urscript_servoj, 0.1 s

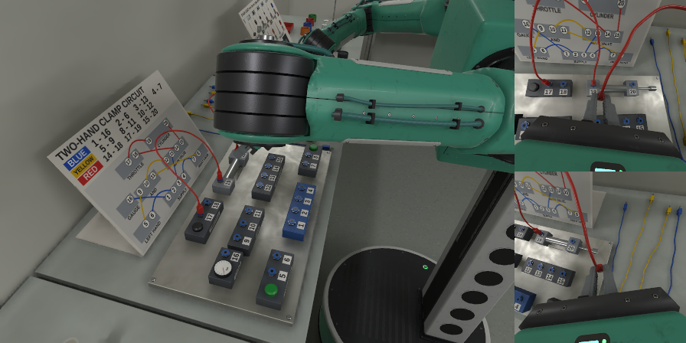R joints 65 49 -78 128 44 -72 54, 545 -132 154, 53 25 -81, 43 -90 0, 12. L joints 107 34 -126 125 45 -60 100, 562 120 153, 58 -9 -81, -16 -99 0, 12. Torso joints 657. Base. Camera 311 782 684, 23 -73 -65, -96 -29 -1
servoj([1.1358, 0.8565, -1.3610, 2.2258, 0.7695, -1.2538, 0.9493]) # right
rq_move(227) # right
servoj([1.8730, 0.5853, -2.2025, 2.1750, 0.7870, -1.0410, 1.7427]) # left
rq_move(227) # left
set_torso([0.657])
set_base([0.000, 0.000, 0.0000])

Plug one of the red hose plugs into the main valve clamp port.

servoj([1.1353, 0.8590, -1.3607, 2.2270, 0.7695, -1.2517, 0.9488]) # right
rq_move(255) # right
servoj([1.8733, 0.5833, -2.2018, 2.1754, 0.7877, -1.0431, 1.7438]) # left
rq_move(255) # left
set_base([-0.006, 0.051, -0.0004])
